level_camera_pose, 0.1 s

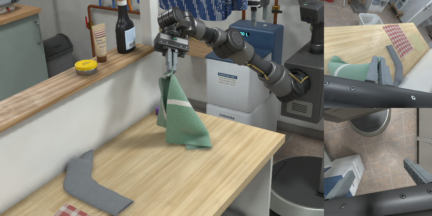R 425 673 2235, 0 100 0, -57 0 -82, 110. L 6 603 1503, -3 55 -83, -91 -36 -21, 5. Camera 879, -2 44 90, 100 4 0
R606668809500600500443500418110 L501651626497555417409464479005

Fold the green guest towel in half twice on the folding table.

L501646625495549413404473490000
